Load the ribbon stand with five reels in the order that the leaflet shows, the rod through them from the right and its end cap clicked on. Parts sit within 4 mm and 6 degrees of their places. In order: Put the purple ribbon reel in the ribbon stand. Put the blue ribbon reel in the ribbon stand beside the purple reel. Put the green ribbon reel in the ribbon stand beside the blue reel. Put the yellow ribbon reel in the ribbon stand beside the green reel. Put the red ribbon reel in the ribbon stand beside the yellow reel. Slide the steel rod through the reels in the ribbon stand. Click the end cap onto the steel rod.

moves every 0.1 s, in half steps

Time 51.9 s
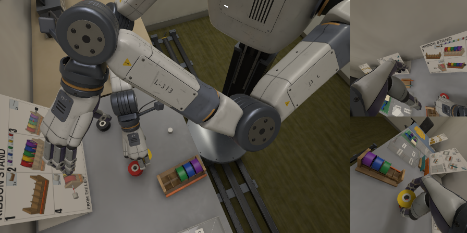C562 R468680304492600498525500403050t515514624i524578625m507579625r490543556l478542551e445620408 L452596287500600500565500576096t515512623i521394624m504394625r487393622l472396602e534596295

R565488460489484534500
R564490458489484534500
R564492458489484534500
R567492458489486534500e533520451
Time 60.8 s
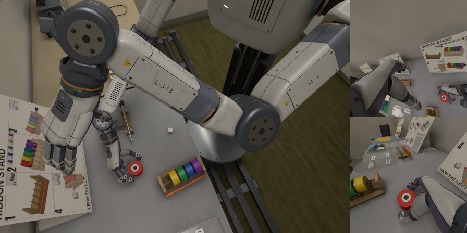C562 R454700298561577481471500404069t515505625i524588625m507588625r490540566l478539559e463635399 L452596287500600500565500576096t515512623i521394624m504394625r487393622l472396602e534597295

Rt500511500i500488500m500488500
Rt500510500i500488500m500488500
Rt500501500i500499500m500499500
Rt501508499i499499499m499498498r500501498l501500499
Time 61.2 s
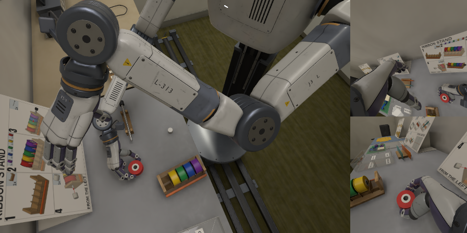C562 R454700298561577481471500404051t515511625i524577626m507577626r490540566l478539559e463635399 L452596287500600500565500576096t515512623i521394624m504394625r487393622l472396602e534597295

Rt501515498i499498499m499497498r500500497l501500497
Ri499495499m500495498
R502486499501498502500t500515498i500491499m500491498r500500497
R506464498502496506500r500500497l500500498
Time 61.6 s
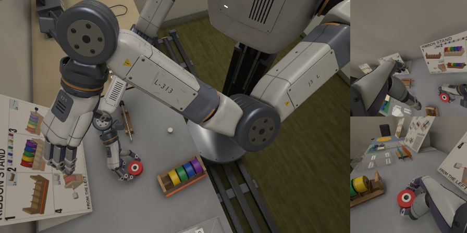C562 R454700298561577482472500404050t515514624i524579625m506579625r490540563l479539556e463635399 L452596287500600500565500576096t515512623i521394624m504394625r487393622l472396602e534597295

R511446494503494513500l500500498e470482526
R518444491504490522500i499492499r500500497l500501498e464478523
R526450488506486528500
R532458485507482532500t501515498r500501497l500501498
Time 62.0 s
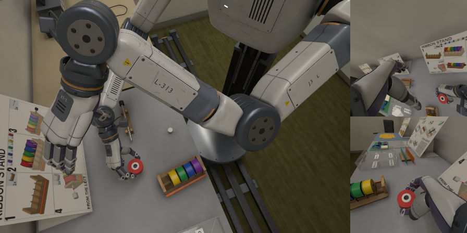C562 R457690297551585488478500402050t515513624i524578625m506578625r490540559l479540554e457631404 L452596288500600500565500576096t515512623i521394624m504394625r487393622l472396602e534597295

R532464485507482535500
R533470487505482536500
R533472487505482536500r499501499l500501498
R531476488504482538500
